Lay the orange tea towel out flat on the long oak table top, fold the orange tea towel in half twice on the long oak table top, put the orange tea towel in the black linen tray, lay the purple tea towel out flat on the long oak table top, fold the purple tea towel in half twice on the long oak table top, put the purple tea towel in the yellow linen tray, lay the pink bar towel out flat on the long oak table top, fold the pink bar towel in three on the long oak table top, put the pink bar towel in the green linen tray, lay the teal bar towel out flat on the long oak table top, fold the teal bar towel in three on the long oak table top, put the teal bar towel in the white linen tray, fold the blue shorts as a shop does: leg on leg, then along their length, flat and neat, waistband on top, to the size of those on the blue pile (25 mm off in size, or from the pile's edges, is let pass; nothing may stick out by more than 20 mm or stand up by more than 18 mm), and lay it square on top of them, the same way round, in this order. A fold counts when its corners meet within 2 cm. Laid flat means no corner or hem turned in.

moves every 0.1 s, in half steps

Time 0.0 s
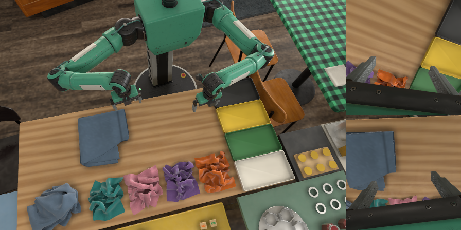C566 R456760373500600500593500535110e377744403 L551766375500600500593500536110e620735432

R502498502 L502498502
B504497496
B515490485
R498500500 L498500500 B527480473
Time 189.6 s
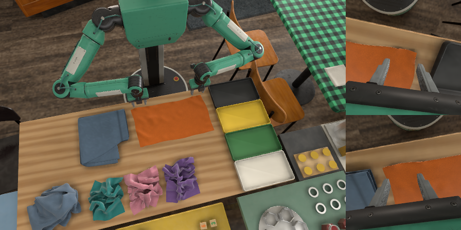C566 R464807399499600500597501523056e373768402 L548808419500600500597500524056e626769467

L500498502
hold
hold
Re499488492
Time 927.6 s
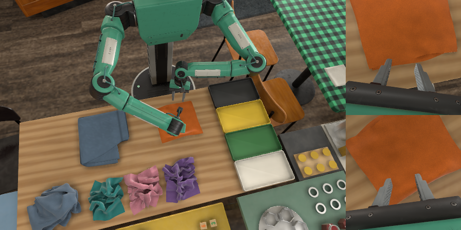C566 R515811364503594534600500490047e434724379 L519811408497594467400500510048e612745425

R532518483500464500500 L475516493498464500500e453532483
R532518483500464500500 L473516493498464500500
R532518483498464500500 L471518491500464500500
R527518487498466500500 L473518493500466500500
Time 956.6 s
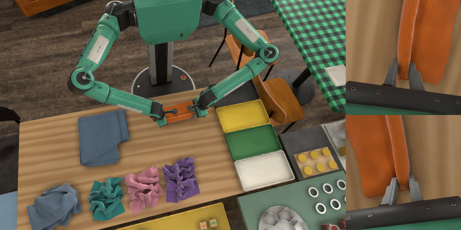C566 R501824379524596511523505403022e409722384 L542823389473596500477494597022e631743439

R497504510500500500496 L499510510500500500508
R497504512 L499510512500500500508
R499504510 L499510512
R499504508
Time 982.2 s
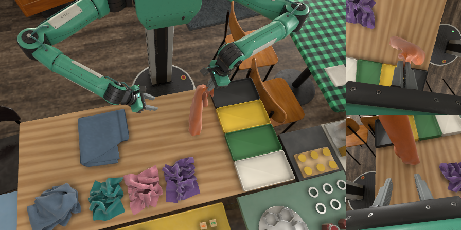C566 R489744368569571515523499403045e372688406 L549726378480598495477500597003e633679438

hold
R503512512503500486500 L497474512
R506528521507498473500 L492448521
R504536524509500467500 L487438525500500498500
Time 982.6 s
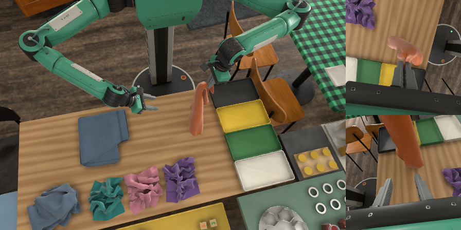C566 R490748370577561518524499403045e370693408 L548719380480598495477500597003e633676439

R502534522509500467500 L487438525e492464499
R502536520507500467500 L490440523e494464501
R504536519507500467500 L492438523
R504536520509500469500 L491440525
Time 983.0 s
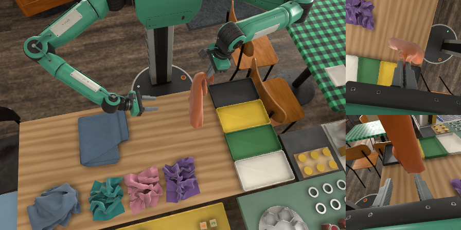C566 R490756374589540521523500403045e368706413 L545707385481598495477500597003e632669439

R502534522509500469500 L489438525500500498500
R502534522507500467500 L489438525
R502536522507500467500 L489438525
R502536522507500467500 L492440523
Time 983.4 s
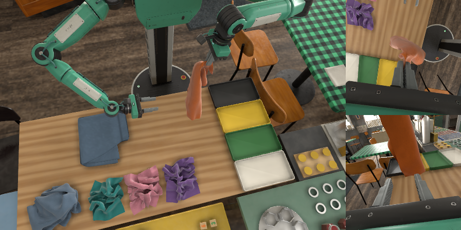C566 R490764378596516523524500403045e368719417 L543694390482598495477500597003e630662440

R504536522507500467500 L492438521
R504534520509500469500 L492438521500502498500
R502532520509500471500e523556510 L492444523e486464503
R499520514504500480500 L494464516
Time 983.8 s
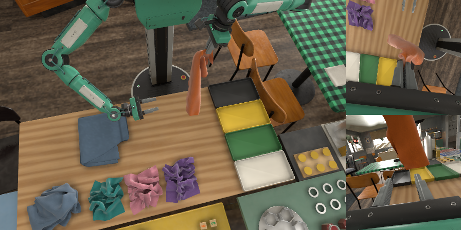C566 R491772382597492523524501403045e372732421 L541682394483598496477500597003e628655441

L499486508
hold
hold
hold
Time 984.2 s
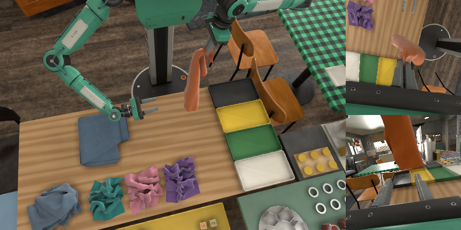C566 R491772382597491523524500403045e372734421 L541681394483598496477500597003e628654441

hold
R502496502 L502498504
R504496502
hold
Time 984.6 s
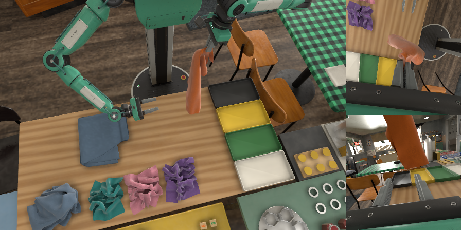C566 R491772382597491524524500403045e372734421 L541681394483598496477500597003e628654441

hold
hold
hold
hold
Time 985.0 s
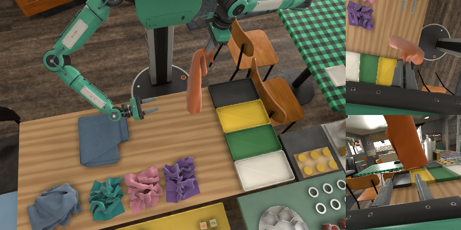C566 R491772382597491524524500403045e372734421 L541681394483598496477500597003e628654441

hold
hold
hold
hold
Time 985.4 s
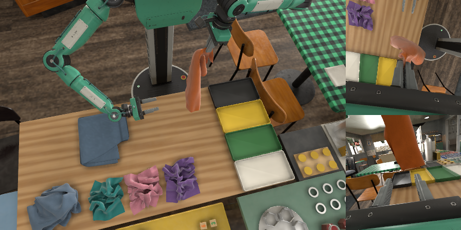C566 R491772382597491524524500403045e372734421 L541681394483598496477500597003e628654441

hold
hold
hold
hold
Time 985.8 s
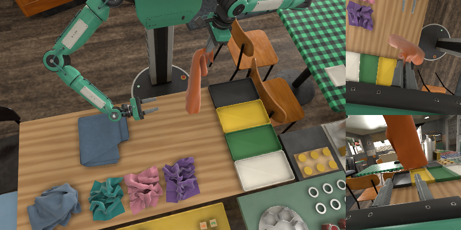C566 R491772382597491524524500403045e372734421 L541681394483598496477500597003e628654441

hold
hold
hold
hold
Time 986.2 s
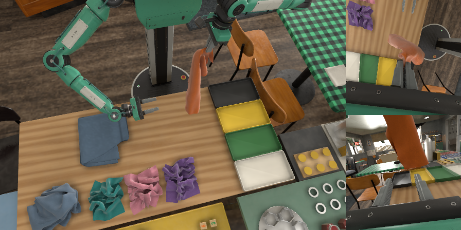C566 R491772382597491524524500403045e372734421 L541681394483598496477500597003e628654441

hold
hold
hold
hold
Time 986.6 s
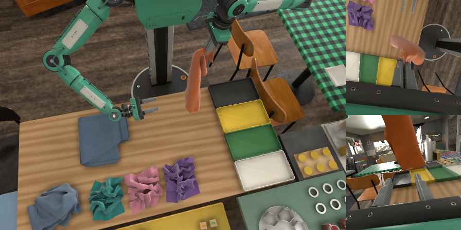C566 R491772382597491524524500403045e372734421 L541681394483598496477500597003e628654441

hold
hold
hold
hold
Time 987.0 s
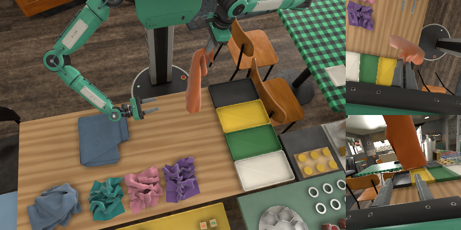C566 R491772382597491524524500403045e372734421 L541681394483598496477500597003e628654441

hold
hold
hold
hold
R510502501500502500494 L502500502500488500500
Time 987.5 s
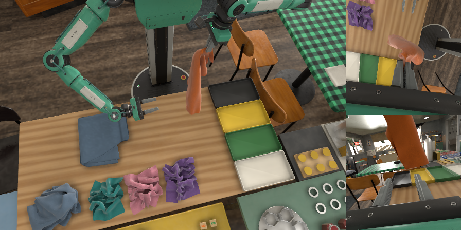C566 R491772382597491524524500403045e372734421 L541681394483598496477500597003e628654441

R518504500500502498500 L502500502500476500500
R522504500500502496500 L502498502500472500500
R522502500500504496500 L502498502500472500500
R520502500 L502498502500472500500
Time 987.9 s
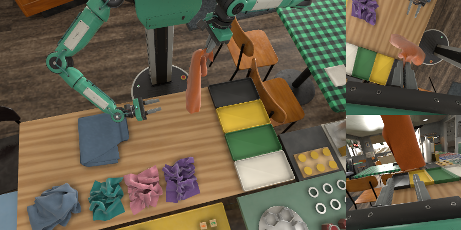C566 R495773382597489521522500402039e375737420 L541681394484598493459500591003e628652442

R520504502500504498500 L502498502500472500500
R520504500500504498500 L502498502500472500500
R520504502500504496500 L502498502500472500500
R522502500 L502498502498472500500
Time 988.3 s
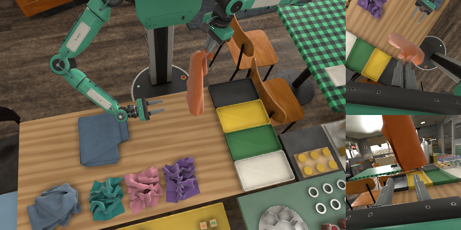C566 R499774381597487519519500402039e378740420 L541681393486599490441500581003e628650443

R522504500500504498500 L500498502498472500500
R522504500500504496500 L500498502500472500500
R520504502 L500500504500472500500
R520504502500502498500 L502500504500472500500
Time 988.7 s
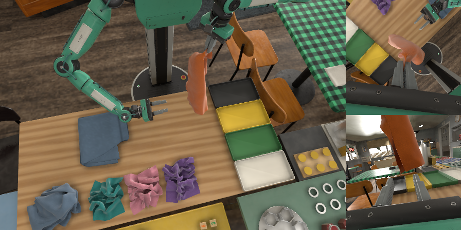C566 R504775381597484517517500401039e381744420 L541681393489599487425500567003e627648444

R520504500500504498500 L502498502500472500500e495484506
R520504500500504496500 L500496502500472500500
R520504500500504496500e519512494 L500498504500472500500
R522504500 L502498504500472500500
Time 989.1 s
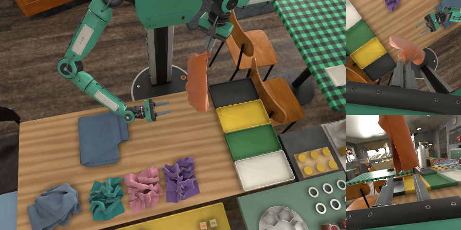C566 R508776381597482514515500401039e384747420 L541681393491599485413500550003e626645445

R522504500500504498500 L502498504500472500500
R520504500500504498500 L502498504500472500500
R520504500500504496500 L500498504498472500500
R520504500 L500496502498474500500
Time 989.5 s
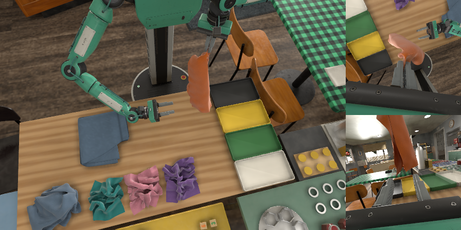C566 R512777380597480512512500401039e388750420 L541681393495599484405500530003e625642446

R520504502500502498500 L502498502500474500500
R522504500500504496500 L502498502500472500500
R522504500 L502500504500472500500
R520504502500504498500 L502498504500472500500
